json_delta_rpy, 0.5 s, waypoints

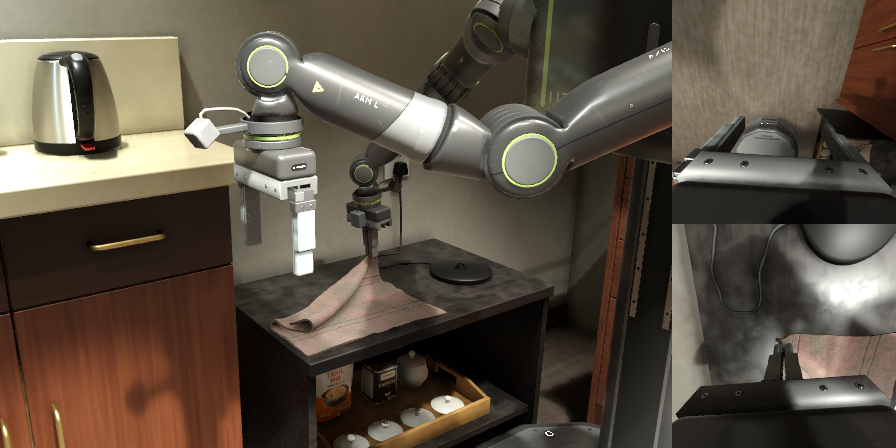R 19 -675 535, -11 1 -99, -11 99 2, 4. L 593 -92 826, 0 0 -100, 0 -100 0, 110. Camera 939 556 1083, -53 -80 -30, -83 55 0

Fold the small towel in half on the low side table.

{"right": {"position": {"x": -19.1, "y": -30.6, "z": -45.9}, "rotation": {"roll": -1.2, "pitch": 0.1, "yaw": -8.8}, "grip": 0.04}, "left": {"position": {"x": 0.2, "y": 0.1, "z": -0.2}, "rotation": {"roll": 0.0, "pitch": -0.1, "yaw": 0.0}}}
